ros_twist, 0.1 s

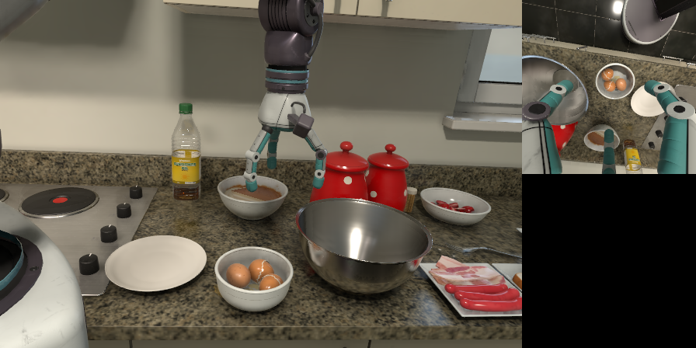R 473 24 266, 3 0 -100, -40 92 -1, 98, tips 0 -56 124, 48 28 123, -48 28 123. Camera 55 -292 458, 71 61 -35, 66 -75 6

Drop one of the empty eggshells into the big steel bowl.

twist: {linear: {x: 0.034, y: 0.060, z: -0.114}, angular: {x: 0.07, y: -0.04, z: 0.37}}
gripper: {position: 0.092}
thumb: {thumb_x: 0.000, thumb_y: -0.104, thumb_z: 0.000}
index: {index_x: -0.021, index_y: -0.012, index_z: -0.001}
middle: {middle_x: 0.021, middle_y: -0.012, middle_z: 0.000}
